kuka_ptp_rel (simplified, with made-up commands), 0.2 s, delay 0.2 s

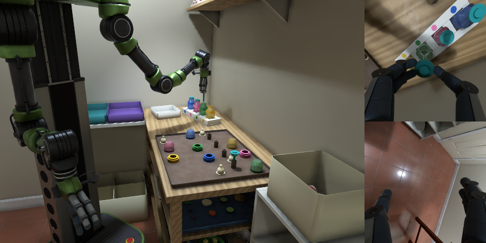R joints 14 -12 117 0 -103 0, 471 -319 856, 66 -17 -73, 71 -18 68, 126, tips 0 -75 146, 12 74 147, -12 74 147. L joints 73 35 84 -19 -84 -153, 228 832 1010, 0 0 -100, -25 97 0, 30, tips 0 24 145, 12 -24 146, -12 -24 146. Torso joints 644. Base. Camera 994 -642 1350, -51 80 -32, 84 54 0

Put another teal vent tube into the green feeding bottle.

L: PTP_REL {A1 0.02, A2 -0.01, A3 -0.63, A4 0.29, A5 0.20, A6 0.23}
L: GRIP(15.3)
